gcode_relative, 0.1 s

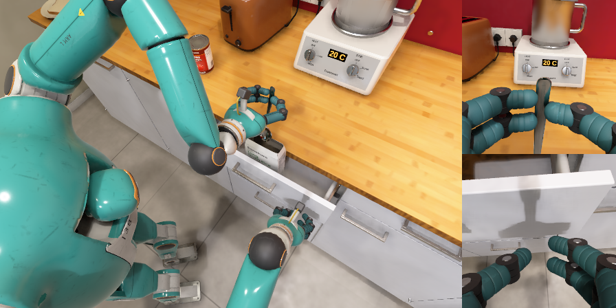R 553 -48 849, 46 45 -77, 70 -72 0, 15, tips 0 -16 146, 12 17 148, -12 15 147. L 529 171 1103, 68 69 -24, 71 -70 1, 5, tips 0 13 129, 12 -9 130, -12 -9 130. Camera 418 -251 1586, -1 51 -86, 98 -16 -11

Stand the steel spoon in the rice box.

T1 G91 G1 X10.1 Y-15.8 Z12.3 A-0.3 B0.8 C-1.4 S14.6
T2 G91 G1 X-2.2 Y-0.9 Z-11.8 A0.8 B-0.2 C0.0 S0.0
